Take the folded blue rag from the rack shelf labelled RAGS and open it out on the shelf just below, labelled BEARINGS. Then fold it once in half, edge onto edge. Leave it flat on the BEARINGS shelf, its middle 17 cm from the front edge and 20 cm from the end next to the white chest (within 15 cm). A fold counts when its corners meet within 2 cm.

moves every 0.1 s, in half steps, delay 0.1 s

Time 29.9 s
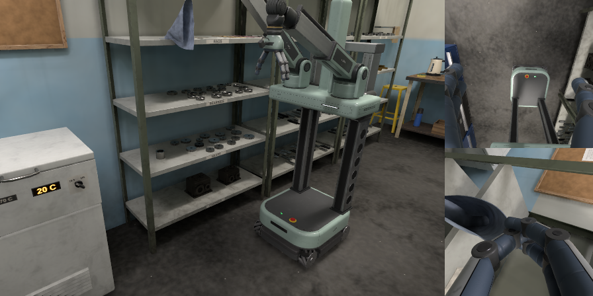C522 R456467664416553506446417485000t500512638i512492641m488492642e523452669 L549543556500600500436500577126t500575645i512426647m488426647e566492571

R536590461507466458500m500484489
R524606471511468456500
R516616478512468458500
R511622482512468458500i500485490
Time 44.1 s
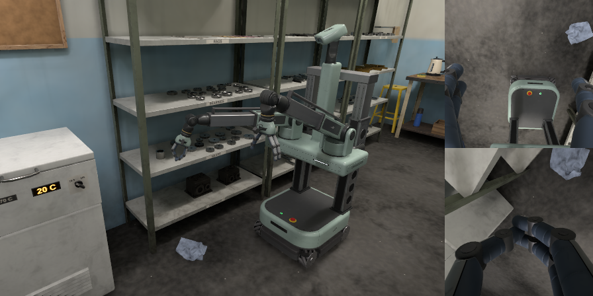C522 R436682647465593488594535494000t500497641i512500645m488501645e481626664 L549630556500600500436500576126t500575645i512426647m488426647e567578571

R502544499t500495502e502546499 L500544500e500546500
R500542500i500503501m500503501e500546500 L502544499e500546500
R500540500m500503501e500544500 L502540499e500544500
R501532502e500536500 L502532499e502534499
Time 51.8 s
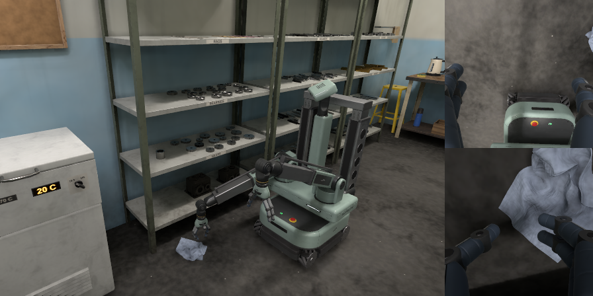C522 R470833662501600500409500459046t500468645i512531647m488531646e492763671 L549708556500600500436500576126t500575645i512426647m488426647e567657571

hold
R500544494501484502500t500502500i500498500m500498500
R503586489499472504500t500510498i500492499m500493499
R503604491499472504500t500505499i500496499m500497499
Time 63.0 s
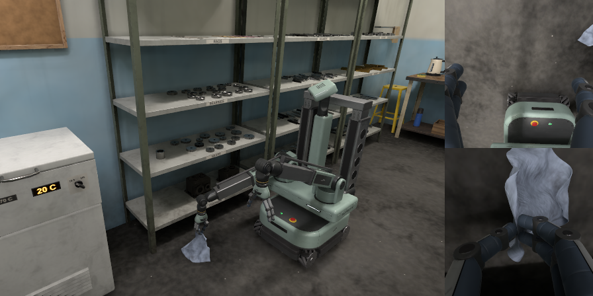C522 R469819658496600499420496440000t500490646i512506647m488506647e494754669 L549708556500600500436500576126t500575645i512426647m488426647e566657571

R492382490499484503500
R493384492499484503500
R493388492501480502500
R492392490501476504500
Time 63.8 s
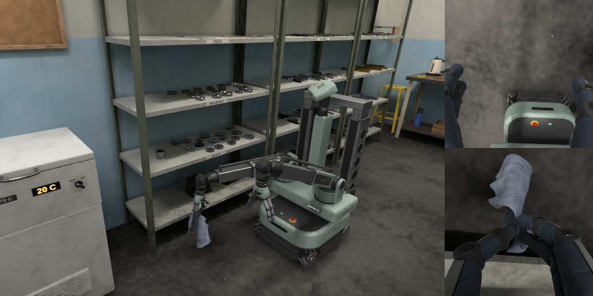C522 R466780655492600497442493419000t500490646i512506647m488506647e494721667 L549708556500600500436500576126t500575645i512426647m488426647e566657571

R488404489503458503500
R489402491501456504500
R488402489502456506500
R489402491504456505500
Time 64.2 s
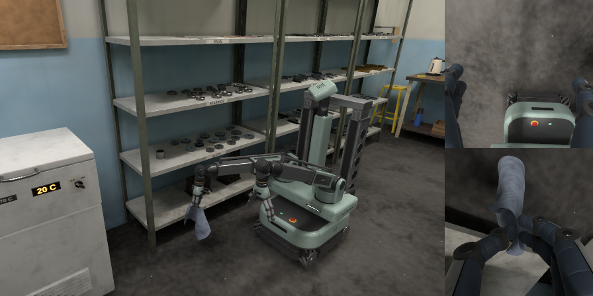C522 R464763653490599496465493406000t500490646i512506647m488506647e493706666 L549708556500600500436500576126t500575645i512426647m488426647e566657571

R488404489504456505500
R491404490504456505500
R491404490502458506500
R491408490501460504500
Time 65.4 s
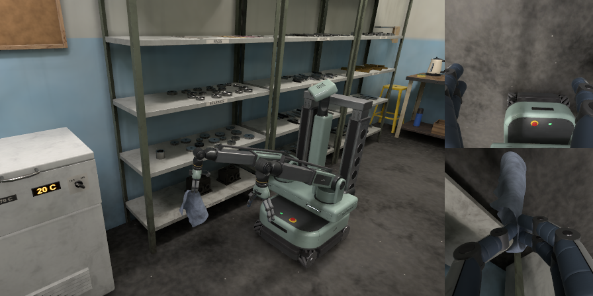C522 R461736650488599494508495400000t500490646i512506647m488506647e490682664 L549708556500600500436500576126t500575645i512426647m488426647e566657571

R500478500e501480497 L500478500e500480500
R500470500e499472498 L500470500e500472500
R500464500e501466497 L500464500e502464499
R500456500e501458497 L502456499e500458500
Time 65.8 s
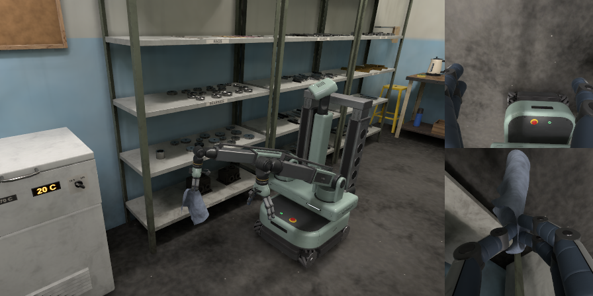C522 R461732650488599494508495400000t500490646i512506647m488506647e490679664 L549704556500600500436500576126t500575645i512426647m488426647e566654571

R500450500e501452497 L502450499e500452500
R500442500e501444497 L502442499e500444500
R500436500e501440497 L501436502e500438500
R500434500e502438499 L501436502e500438500
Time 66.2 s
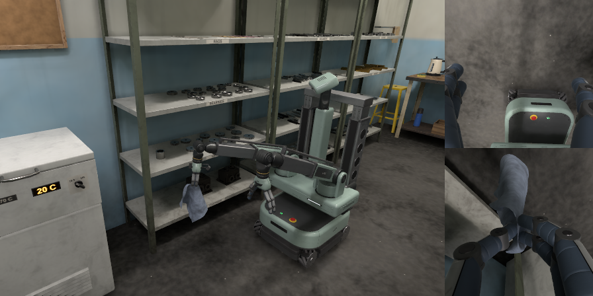C522 R461723650488599494508495400000t500490646i512506647m488506647e490670664 L549695556500600500436500576126t500575645i512426647m488426647e566645570

R500440500e502444499 L501442502e500444500
R500450500e502452499 L500450500e500452500
R500456500e502458499 L500456500e500458500
R500460500e502462499 L500460500e500462500
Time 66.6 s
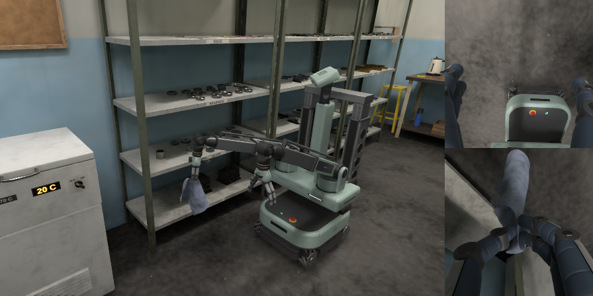C522 R461713650488599494508495400000t500490646i512506647m488506647e490660664 L549685556500600500436500576126t500575645i512426647m488426647e567635571

R501462502e502464499 L500462500e500464500
R501460502e502462499 L500460500e500462500
R500460500e502460499 L500460500e500462500
R500460500e501462497 L500462500e500462500
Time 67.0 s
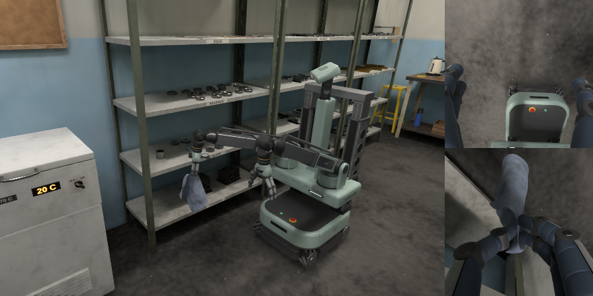C522 R461707650488599494508495400000t500490646i512506647m488506647e490654664 L549678556500600500436500576126t500575645i512426647m488426647e566628571

R502458499e501460497 L502460499e500460500
R502450499e502452499 L502452499e500452500
R502444499e502446499 L502444499e500446500
R500442500e501444497 L500442500e500444500
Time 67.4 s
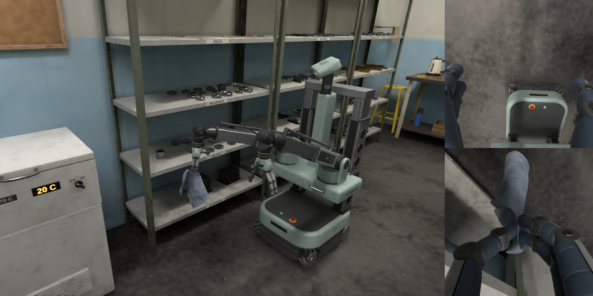C522 R461699650488599494508495400000t500490646i512506647m488506647e490646664 L549671556500600500436500577126t500575645i512426647m488426647e566621571

R500448500e501450497 L500448500e500450500
R500454500e502456499 L500454500e500456500
R500458500e502460499 L500458500e500460500
R501456502e502458499 L500456500e500458500
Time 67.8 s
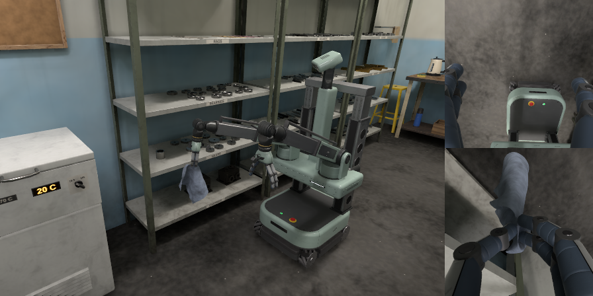C522 R461691650488599494508495400000t500490646i512506647m488506647e490637664 L549663556500600500436500576126t500575645i512426647m488426647e566612571

R501452502e502454499 L500452500e500454500
R501450502e502452499 L501450502e500452500
R500450500e501452497 L503450501e500452500
R500448500e501450497 L502448499e500450500
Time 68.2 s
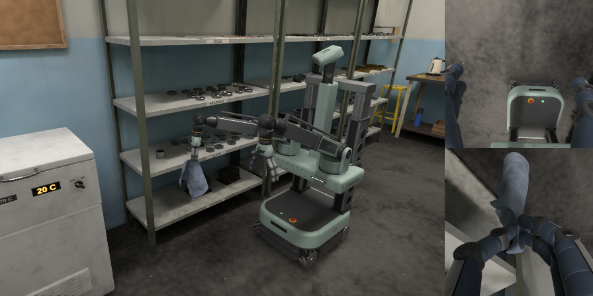C522 R461682650488599494508495400000t500490646i512506647m488506647e490629664 L549654556500600500436500576126t500575645i512426647m488426647e566604571

R500446500e501450497 L502448499e500450500
R502452499e501454497 L500452500e500454500
R502454499e501456497 L500454500e500454500
R502450499e501452497 L500450500e500452500
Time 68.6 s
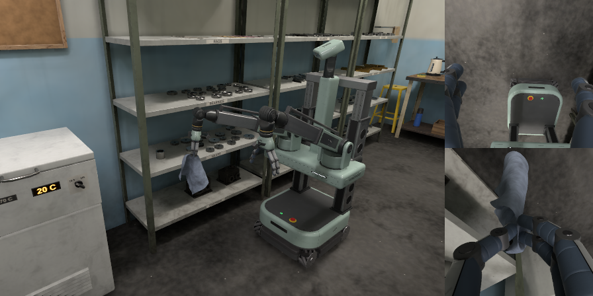C522 R461673650488599494507495400000t500490646i512506647m488506647e490620664 L549645556500600500436500576126t500575645i512426647m488426647e566595571

R500452500e501454497 L500452500e500454500
R500454500e502456499 L501454502e500456500
R500458500e502460499 L501458502e500460500
R500460500e502462499 L500460500e500462500
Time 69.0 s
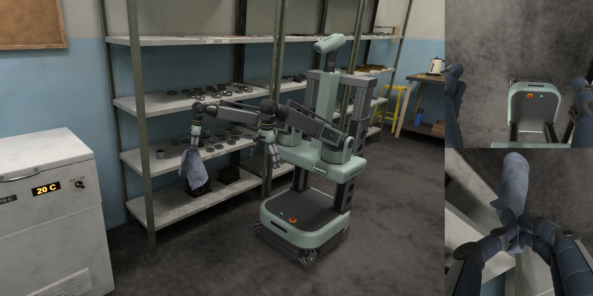C522 R461666650488599494508495400000t500490646i512506647m488506647e490612664 L549637556500600500436500576126t500575645i512426647m488426647e566587571

R501456502e502458499 L502458499e500458500
R501452502e502454499 L502454499e500454500
R501444502e502446499 L502446499e500448500
R500446500e501450497 L500446500e500448500
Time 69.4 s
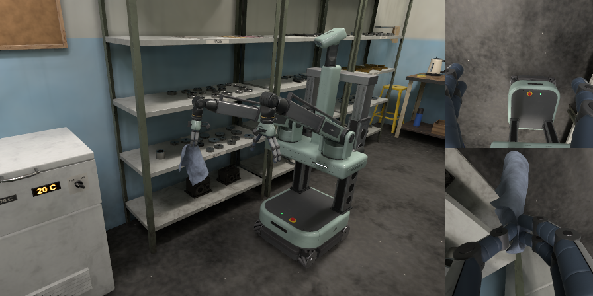C522 R461658650488599494508495400000t500490646i512506647m488506647e490605664 L549630556500600500436500577126t500575645i512426647m488426647e566580571

R500450500e501452497 L500450500e500452500
R502456499e501458497 L500454500e500456500
R502456499e502458499 L500456500e500456500
R502454499e501456497 L502454499e500456500
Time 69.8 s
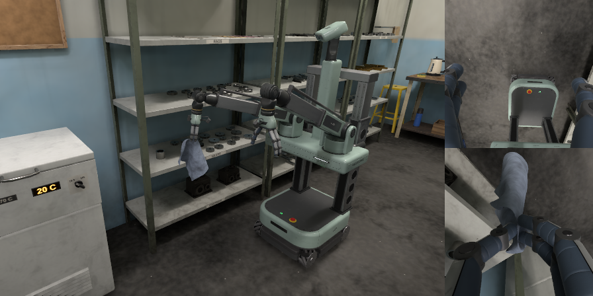C522 R461649650488599494508495400000t500490646i512506647m488506647e490596664 L549621556500600500436500576126t500575645i512426647m488426647e566571571

R500450500e501452497 L503452501e500452500
R500450500e501452497 L503450501e501452502
R500454500e502456499 L500454500e498454501
R500462500e502462499 L500462500e499460503
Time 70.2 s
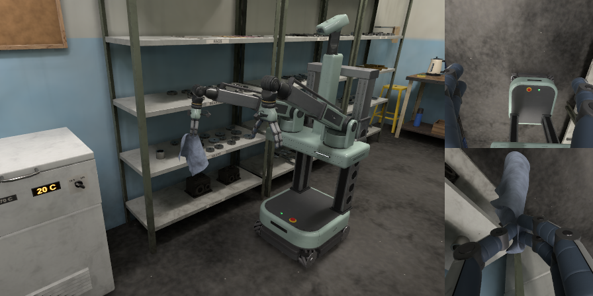C522 R461641650488599494508495400000t500490646i512506647m488506647e490588664 L549613556500600500436500576126t500575645i512426647m488426647e567563571

R500468500e502470499 L500470500e500468500
R501478502 L501478502
R503486501 L500486500
hold
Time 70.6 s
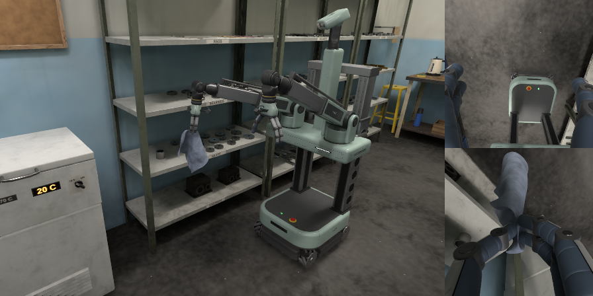C522 R461637650488599494508495400000t500490646i512506647m488506647e490582664 L549608556500600500436500576126t500575645i512426647m488426647e566558571

L502494499
hold
hold
R500494500e501496497 L500494500e500494500
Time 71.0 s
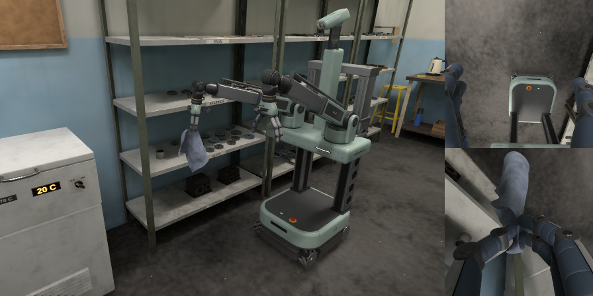C522 R461636650488599494508495400000t500490646i512506647m488506647e490582664 L549608556500600500436500577126t500575645i512426647m488426647e566557571

R500486500e501488497 L500486500e500486500
R500474500e501476497 L500474500e500474500
R500460500e502462499 L503460501e500462500
R500446500e502450499 L503446501e500448500
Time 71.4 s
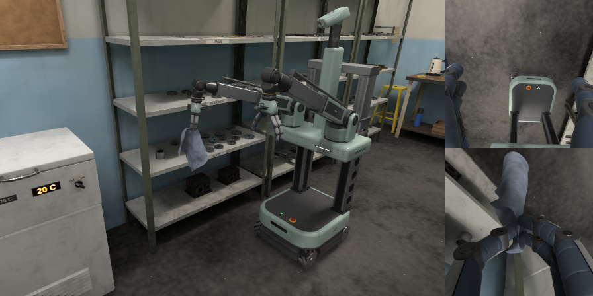C522 R461633650488599494508495400000t500490646i512506647m488506647e490580664 L549605556500600500436500576126t500575645i512426647m488426647e566555571

R503436501e502440499 L503436501e500440500
R503436501e502440499 L500436500e500440500
R503444501e502448499 L500444500e500448500
R500452500e501454497 L500454500e500456500
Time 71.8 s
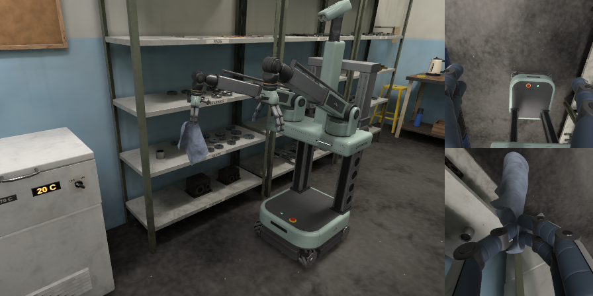C522 R461623650488599494508495400000t500490646i512506647m488506647e490570664 L549595556500600500436500576126t500575645i512426647m488426647e567545571

R500458500e501460497 L500460500e500460500
R500458500e501460497 L500458500e500460500
R500458500e501458497 L500458500e500458500
R500450500e501452497 L502450499e500452500
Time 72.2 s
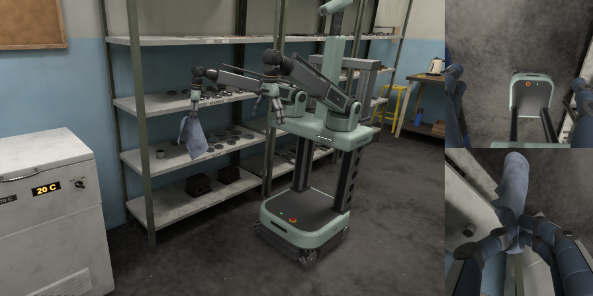C522 R461616650488599494508495400000t500490646i512506647m488506647e490563664 L549587556500600500436500576126t500575645i512426647m488426647e566537571

R500450500e501452497 L502450499e500452500
R500452500e502454499 L502452499e500454500
R502454499e502456499 L501456502e500458500
R502456499e502458499 L501456502e500458500
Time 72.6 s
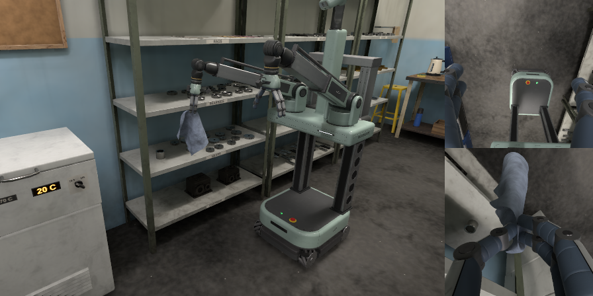C522 R461607650488599494508495400000t500490646i512506647m488506647e490554664 L549579556500600500436500577126t500575645i512426647m488426647e566529570

R503456501e502456499 L501456502e500458500
R501452502e502454499 L502452499e502452499
R501454502e502456499 L502454499e499456498
R500462500e501464497 L502464499e500464500
